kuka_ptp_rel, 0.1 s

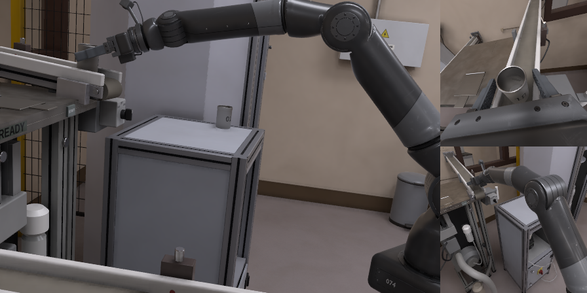R joints 56 37 2 65 57 20 116, 611 -680 1191, 75 -55 -37, -58 -81 2, 78. Camera 1055 442 1288, -60 -76 -24, -80 60 10

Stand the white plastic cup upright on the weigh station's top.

GRIP(80.5)
